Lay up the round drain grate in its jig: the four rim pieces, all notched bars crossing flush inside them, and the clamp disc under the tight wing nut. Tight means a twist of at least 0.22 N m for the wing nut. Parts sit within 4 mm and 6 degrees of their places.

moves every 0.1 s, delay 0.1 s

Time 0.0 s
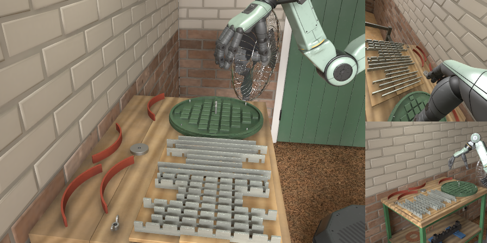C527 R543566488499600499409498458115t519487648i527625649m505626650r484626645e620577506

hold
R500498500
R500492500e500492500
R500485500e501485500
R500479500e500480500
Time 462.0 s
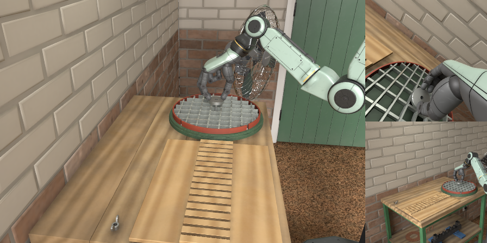C527 R527606520499600500401499516033t520530648i531580649m508584649r487552568e618587475

hold
R500501500
hold
R500500499
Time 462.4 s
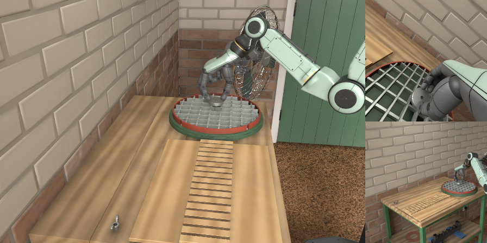C527 R526607521499600500401499516033t520530648i531580649m508584649r487552568e619588474

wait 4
R500500500
R500501500
R500502500
R500503500
R500503501
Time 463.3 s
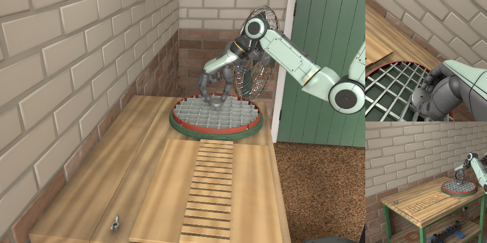C527 R526607520499600500401499516033t520530648i531580649m508584649r487552568e619588474

R500503500
R500503500
R500503500
R500503500
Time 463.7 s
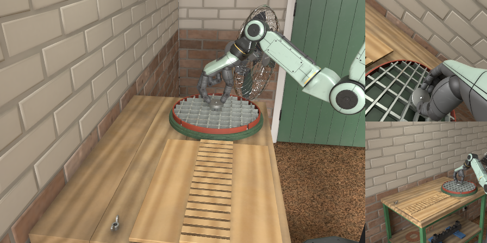C527 R526609521499600500401499516033t520530648i531580649m508584649r487552568e619588474

R500504500
R501504500
R501503500
R501504500
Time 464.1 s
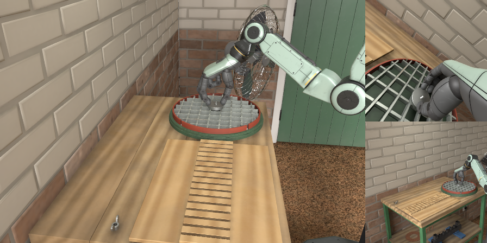C527 R526610521499600500401499516033t520530648i531580649m508584649r487552568e620588473

R500504500
R500502500
R500501500
R500501500
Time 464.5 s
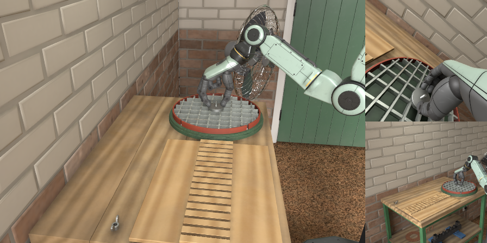C527 R527612521499600500401499516033t520530648i531580649m508584649r487552568e621588473

hold
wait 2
R501501500t500508498i499498499m500495498
Rt500501499i500503500m500501499r500498505
Rt500493501i500510501m500506500r500497509
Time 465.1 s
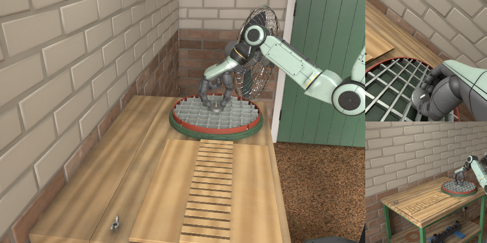C527 R527613521498600500401499516033t520530648i531581649m508584649r487551568e621588473

R500501500t499490501i500511501m500508501r500500508
Rt499490501i500508501r500499507
Rt500493500
Rt500498500
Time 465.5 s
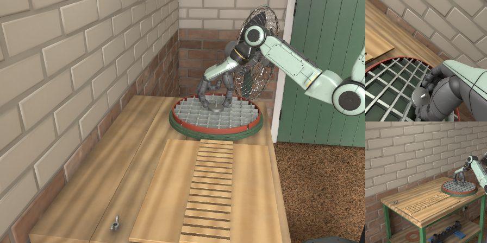C527 R527613521499600500401499516052t519521649i531592650m508592650r487549579e621588473

hold
Rt500499500i500502500m500502500
R500499500
R499497500t500498500i500502500m500502500
R499495500
R500492500t500497500i500503500m500503500
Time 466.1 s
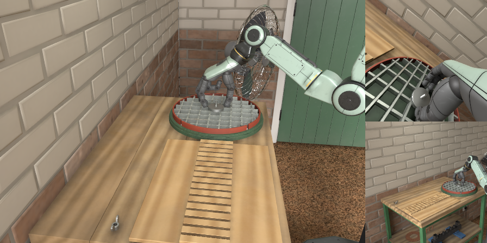C527 R527612521499600500401499516057t519518649i531594650m508594650r487548580e621588473

R500489500
R499486499
R498486497t500496500i500504500m500504500
R498489495t500497500i500503500m500503500
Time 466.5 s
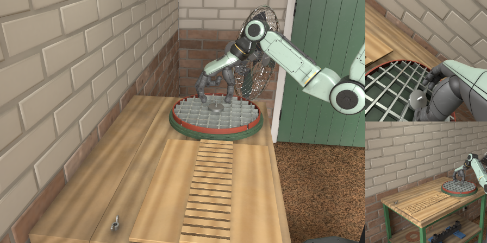C527 R526608521498600500401498516062t519516649i531596650m508597650r487548580e619588474

R497491494t500496500i500504500m500503500
R497493495t500498500i500502500
R498496496t500498500i500502500m500502500
R500498498
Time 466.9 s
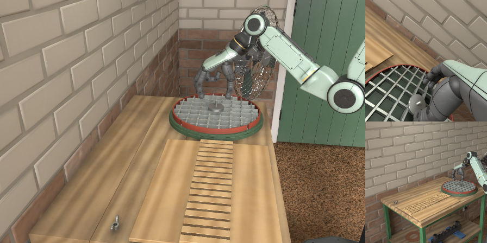C527 R525604518498600500401498516070t519512649i531601650m508600650r487548580e617587474

hold
hold
hold
Ri499501500m500499500
Rt500494501i497507501m499486495
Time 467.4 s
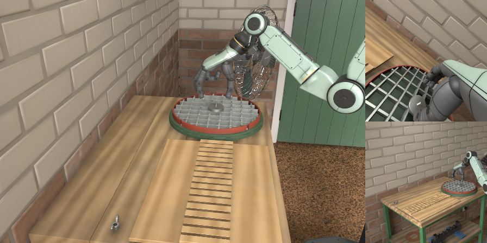C527 R525603518499600500401499516072t519511649i531602650m508601650r487548580e617587474

Rt500486501i493514501m498464477
Rt501481499i493519498m499458456
Rt501484498i493515497m501470453
hold
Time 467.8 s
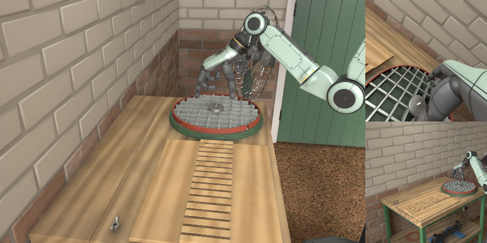C527 R525603518499600500401499516077t519494649i523620650m507558614r487548580e617587474

Rt500496499
Ri499500500m500500493
hold
R498500497t500501500i500498500
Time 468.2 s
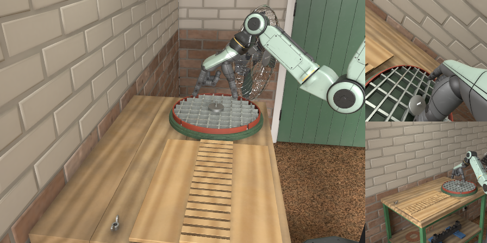C527 R525603518499600500401499516083t520487647i520626648m508552593r487548580e617587474

R496499491
R493499483t500503501i500498501
R491499476t500503501i500497501
R487499469t500505501i500493501
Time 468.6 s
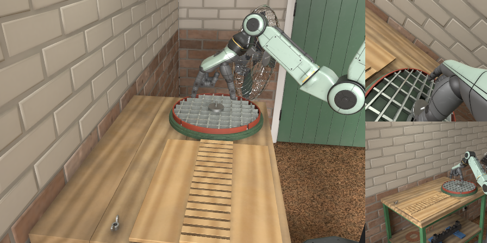C527 R523603513499600500401499516080t520489648i520623649m508553590r487548580e617587473

R484498463t500508502i500490502m500500499r500500499
R482499459t499502500i499498500m501500500r499500500
R482500457t499503500i499498500m501500500r499500500
R482499456t500505499i500497499m500500501r500500501
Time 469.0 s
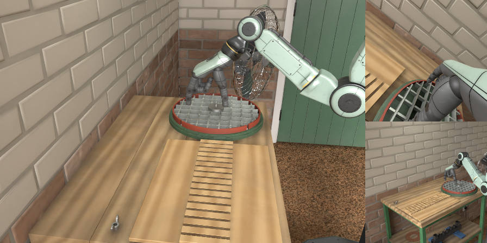C527 R516602496499600500401499516070t519495649i519615650m508553589r486548580e616588469

R482498456t500503500i500496500m499500500r501500500
R481497456t500504500i500496500
R480498458t500504500i500495500
R480500459t500507500i500495500
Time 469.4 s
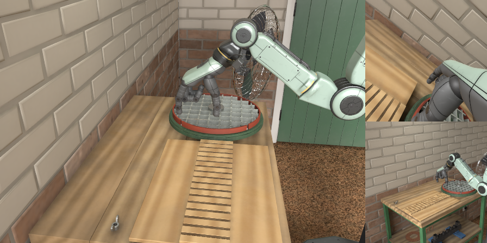C527 R507601477499600500401499516062t519500649i519610650m508553590r487548580e612587464

R480501458t500503500i500495500
R480501458t500504500i500495500
R480501457i500495499
R479500457t500505499i500495496
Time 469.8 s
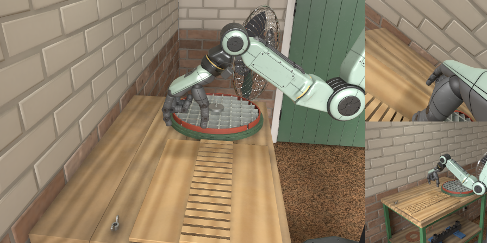C527 R499602461499600500401499516054t519505649i519604650m507553590r487548580e605585459

R478499458t500507495i500494492
R479500459t501510487i500496491
R480503460t500504493i501496492
R478504461499501501500t500504491i501496492
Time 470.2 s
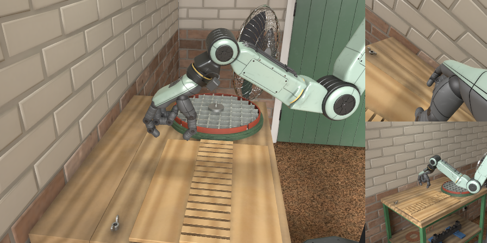C527 R490602442499600500401499516040t520516643i520596642m507553590r487548580e597581452

R476504461t500504495i500499499
R475504459t500506497i500497501m500500499r500500499
R476505458t501501497i501499497m501500500r499500500
R478505458t502503494i502497493
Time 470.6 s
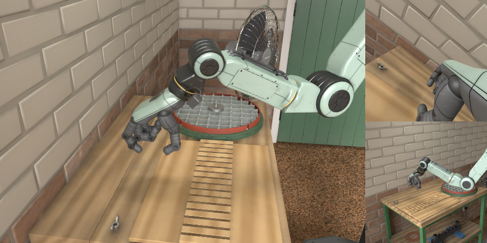C527 R478604422499600500401499517031t520522635i521591637m508553589r487548579e587576444

R479506458i501498494m500500501r500500501
R480507457t501503497i501496498
R480508458500501501500t500502499i500496500
R481509460i500495500
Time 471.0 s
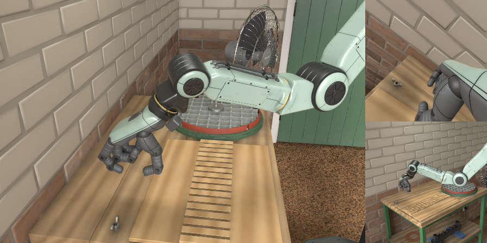C527 R469607403499600500401499517027t522525629i522587631m508553590r487548580e578567435

R484509465t500502500i500495500
R489510473t500504500
R492512482t500505500
R495512488i500499500
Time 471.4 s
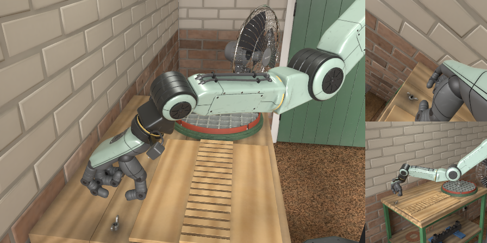C527 R462612388499600500402499518020t522528629i523582631m508553590r487548580e570556425

R496510493t500500499i500498499m500500499r500500499
R498507496t501502499i501495498m500500497r500500497
Rt500501500i500499500m500499500r500500499
Rt500501500i500499500m500500501
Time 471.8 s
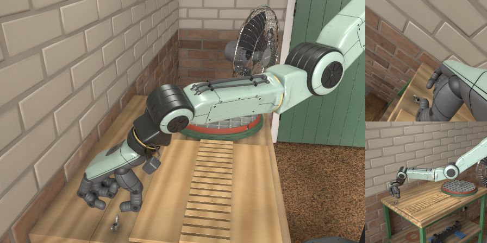C527 R461616385499600500402499518016t522531628i523579629m508553588r487548578e568552423

Ri500502501r500500502
hold
hold
R499501501
R499503502
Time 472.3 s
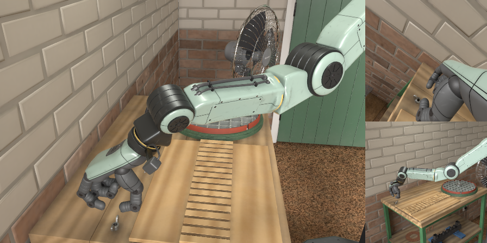C527 R461616385498600500402498518016t522531628i523580630m508553590r487548580e568552423

R499504502
R500504502
R500504502
R500506502
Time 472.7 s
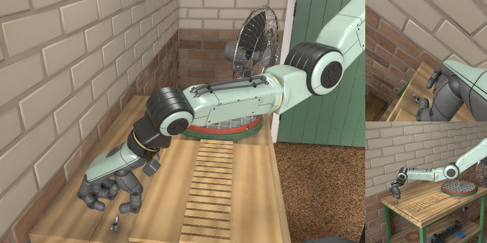C527 R461618386498600500402498518016t522531628i523580630m508553590r487548580e568552423

R500506501
R500505501
R499505501
R499505501
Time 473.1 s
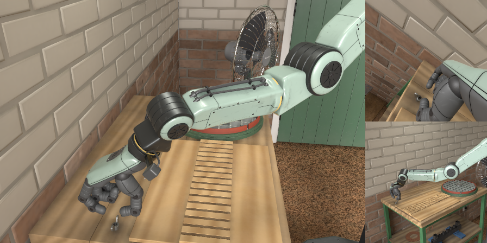C527 R460620387498600500402498518016t522531628i523580630m508553590r487548580e568552423

R500505501
R500506501
R500506500
R501505500
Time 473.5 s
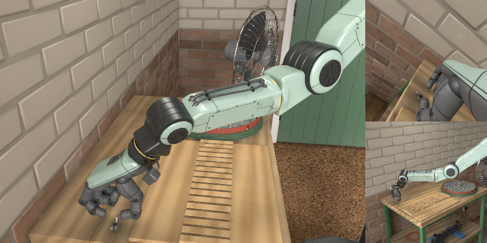C527 R460623387498600500402498518016t522531628i523580630m508553590r487548580e567552423

R501506500
R500506500
R499505500
R499504500
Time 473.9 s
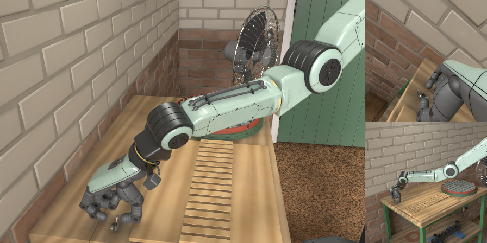C527 R460625387498600500402498518016t522531628i523580630m508553590r487548580e567551423

R500502500
R500501500
R500501501
hold
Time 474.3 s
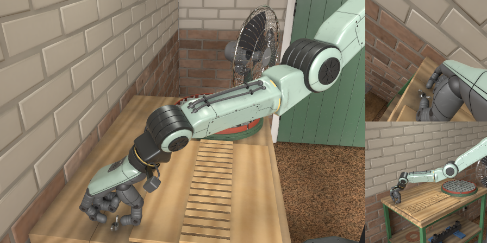C527 R460626387498600500402498518016t522531628i523580630m508553590r487548580e566550423

hold
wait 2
R500501500
R500502499
R501502499
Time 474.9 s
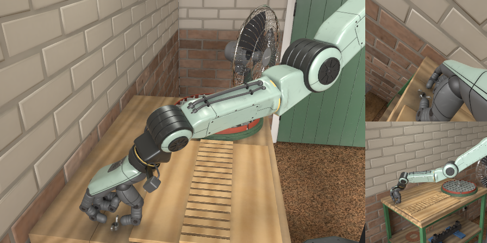C527 R460627387498600500402498518016t522531628i523580630m508553590r487548580e566550423

R501503500
R501503500
R500502500
R500502499
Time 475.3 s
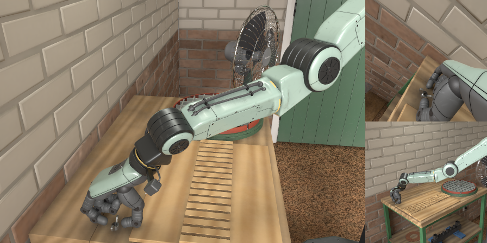C527 R461628387498600500402498518016t522531628i523580630m508553590r487548580e566550423

hold
R501502500t500500501
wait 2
Rt500503500i500497500
Rt500501500i500499500
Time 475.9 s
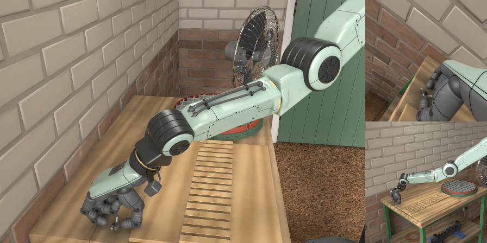C527 R461628387498600500402498518016t522532629i523580630m508553590r487548580e566549422

Rt500503499i500497499m500500498r500500498
Rt500505498i500495498m500500496r500500496
hold
R500501500t500504499i500497499m500500496r500500496
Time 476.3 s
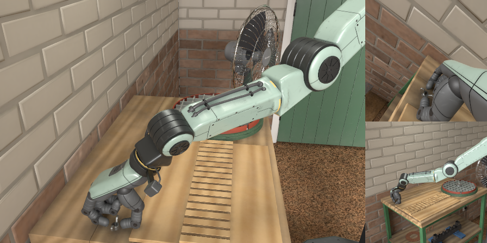C527 R461628387498600500402499518011t522535628i524577630m508553587r487548578e566549422

Rt500503500i500498500m500500496r500500497
Ri500498500m500500496r500500497
Ri500499500m500500496r500501497
Rt500502500i500498500m500500496r500501497
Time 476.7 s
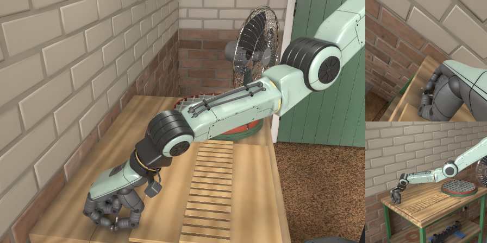C527 R461629387498600500402498518004t522540627i524573629m508553582r487548573e566549422

Rt500503500i500497500m500500496r500501497
Rm500501497r500501497
Rm500501499r500501498
Rm500500501r500501500
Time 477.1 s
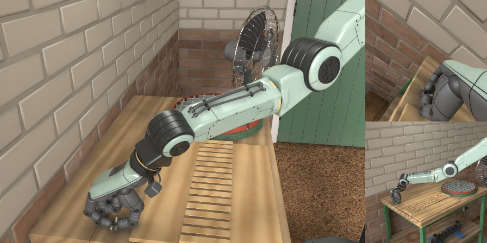C527 R461629387498600500402498518002t522541627i524571629m508553577r487550569e566549422

Ri500498500m500500502r500500502
Rt500503500m500500502
Rm500500502
Ri500497499
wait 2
R500500500
R499498500
R499495501
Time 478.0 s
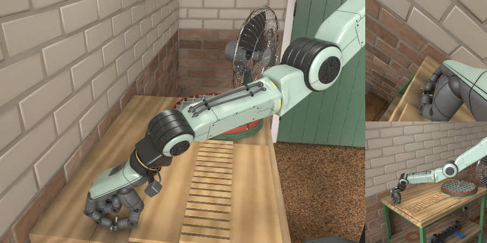C527 R461628387498600500402498518002t522541628i524571630m508553580r487550571e566550422

R500492501
R501491500t501504498i501497499
R501490500t501505498i501496499m500500499r500500499
R501491500i501495498m500500498r500501498
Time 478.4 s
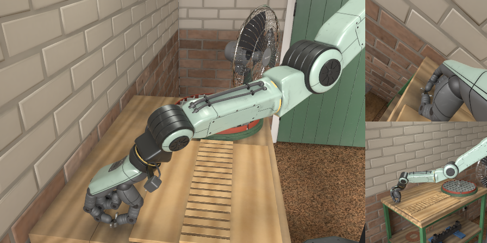C527 R461625387498600500402498518001t522542628i524571630m508553580r487550571e567551423

R501492500m500501497
R500494500r500501498
R499496500
Rm500500499
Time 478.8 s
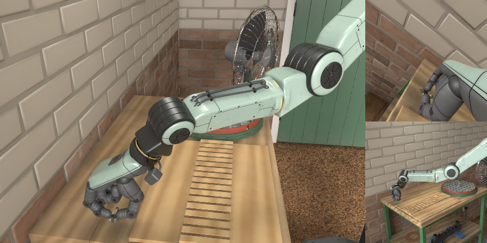C527 R461622387498600500402498518002t523542628i524571630m508554577r487551568e568553423

R500499500
hold
hold
R500499500
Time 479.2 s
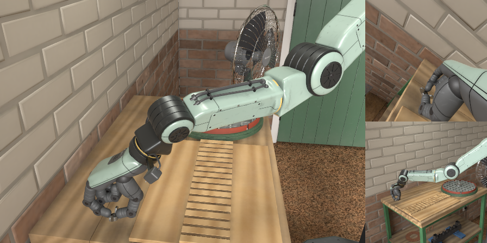C527 R461622387498600500402498518002t523542629i524571630m508554576r487552568e568553423

R500494500e500495500
R500487500e500486500
R500479500e499480500
R500475500e500479500
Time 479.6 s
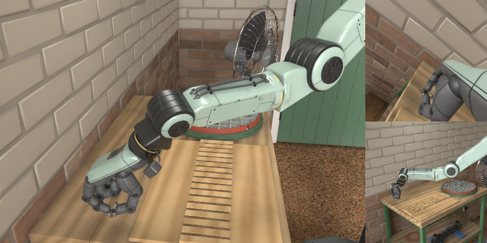C527 R461619387498600500402498518002t523542629i524571630m508554576r487552568e568550423

R500475500e500480501
R500478500e500480501
R500481500e500480500
R500487500e499479500
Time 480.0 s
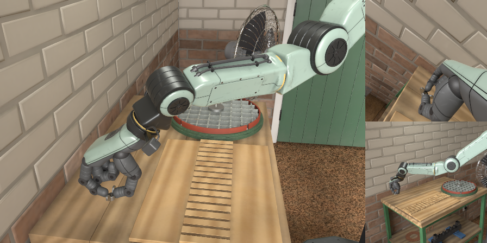C527 R461607387498600500402498518002t523542629i524571630m508554576r487552568e568541423

R500494500e499487500
hold
hold
hold
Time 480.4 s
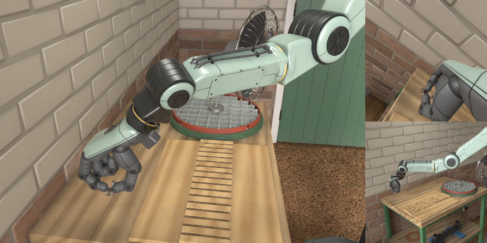C527 R461605387498600500402498518002t523542629i524571630m508554576r487552568e568535423

hold
R503499505500498500500
R506499512500496500500
R509499519500494500500
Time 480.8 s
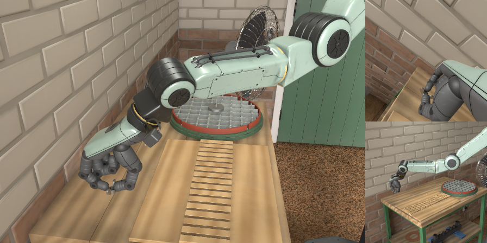C527 R461604388498600500401498516002t523542629i524571630m508554576r487552568e569537424

R512499525500492500500
R516499531499490500500
R518499537500489499500
R518500540500488499500
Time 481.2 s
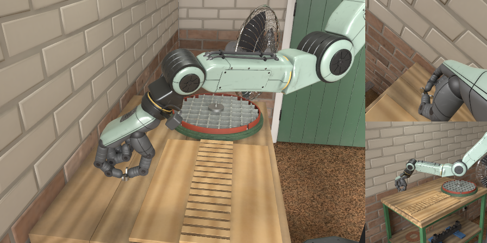C527 R467604400498600499400498503002t523542629i524571630m508554576r487552568e577549433

R517501540500487499500
R518501541500487499500
R520499541500487499500
R521499540500488500500
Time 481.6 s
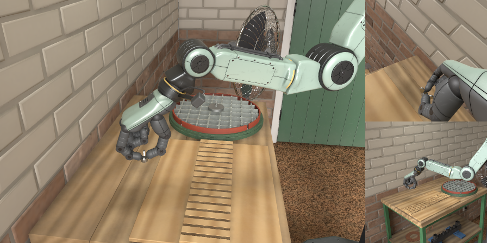C527 R476604418498600499401498483002t523542629i524571630m508554576r487552568e586558445

R520499539500488500500
R520499538500487499500
R519499538500487499500
R520500540500488499500
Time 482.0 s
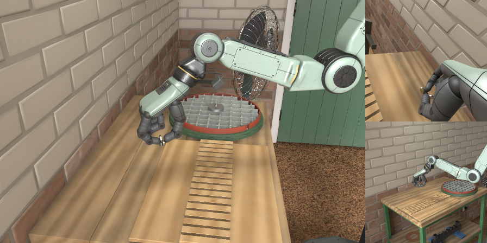C527 R485603435498600499407498464002t523542629i524570630m508554576r487552568e595564455

R521501541500488498500
R519501540500488499500
R517501540500488499500
R517501539500488499500
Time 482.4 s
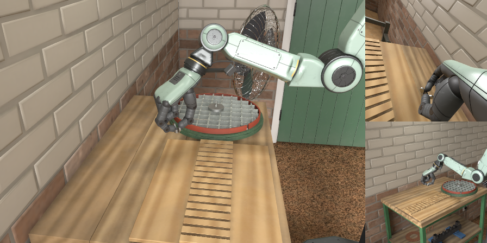C527 R493603450498600499414498450002t523542629i524570630m508554576r487552568e600566462

R517501539500487499500
R518501539500487498500
R519500540500488498500
R519501540500488499500
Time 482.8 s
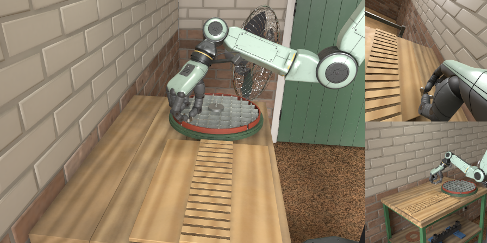C527 R502603469499600498426498432001t523542629i524570630m508554576r487552568e601566469

R519502541500488499500
R519502541500488499500
R519500541501488499500
R519501541501488499500
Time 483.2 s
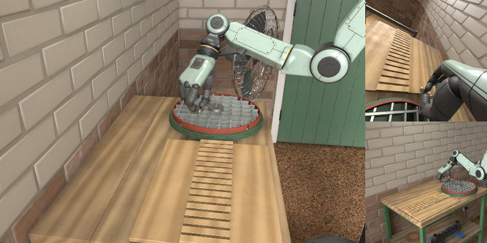C527 R510604487499600498440498420001t523542629i524570630m508554576r487552568e601565477

R518504540500488499500
R517505539500489499500
R517505537501489499500
R515505534501490499500
